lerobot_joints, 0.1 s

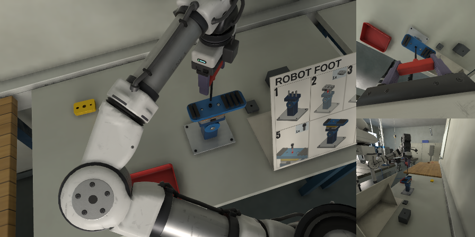R joints -46 108 64 111 -117 -106 -100, 628 -95 301, 0 0 -100, 45 -89 0, 75. Torso joints 605. Base. Camera 330 163 785, 45 -23 -86, -57 -82 -8
{"j1.pos": -46.2, "j2.pos": 107.8, "j3.pos": 64.2, "j4.pos": 111.1, "j5.pos": -116.7, "j6.pos": -106.2, "j7.pos": -99.6, "grip.pos": 69, "t1.pos": 604.8, "forward.pos": 0.0, "left.pos": 0.0, "turn_left.pos": 0.0}

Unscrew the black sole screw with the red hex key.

{"j1.pos": -46.5, "j2.pos": 106.9, "j3.pos": 65.3, "j4.pos": 112.5, "j5.pos": -115.6, "j6.pos": -105.1, "j7.pos": -100.8, "grip.pos": 60, "t1.pos": 604.8, "forward.pos": 0.1, "left.pos": 0.0, "turn_left.pos": 0.0}
